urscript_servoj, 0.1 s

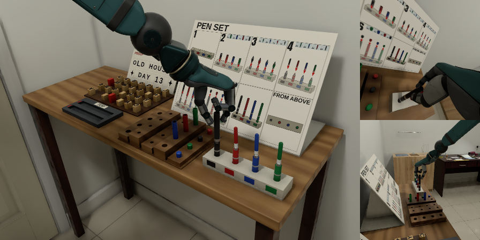R joints 20 34 99 6 0, 658 -201 928, 5 -2 -100, 94 -34 6, 6, tips 15 31 124, 16 62 126, 7 44 71. Torso joints 605. Camera 322 -692 1257, 39 78 -48, 88 -48 -7
servoj([0.3489, 0.6007, 1.7311, 0.1063, -0.0004])
rq_move(238)
set_thumb([0.015, 0.031, 0.124])
set_index([0.016, 0.062, 0.126])
set_middle([0.007, 0.044, 0.071])
set_torso([0.605])

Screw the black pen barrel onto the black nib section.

rq_move(250)
set_thumb([0.003, 0.035, 0.124])
set_index([0.026, 0.058, 0.126])
set_middle([0.007, 0.044, 0.070])
